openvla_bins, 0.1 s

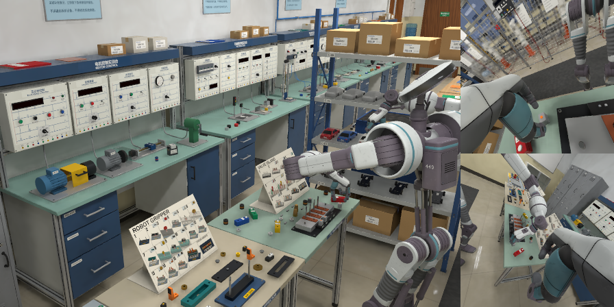R 882 -111 2634, 0 94 34, -93 12 -34, 22, tips 24 29 133, 25 88 135, 9 54 92. L 650 266 2551, 0 94 34, -97 -8 22, 23, tips 22 -28 153, 22 -88 155, 9 -54 93. Base. Camera 1169, 0 -94 -34

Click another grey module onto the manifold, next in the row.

128 128 128 128 128 128 47 128 128 128 128 128 128 128 128 128 128 133 130 128 128 128 50 128 128 128 128 128 128 128 128 128 128 128 128
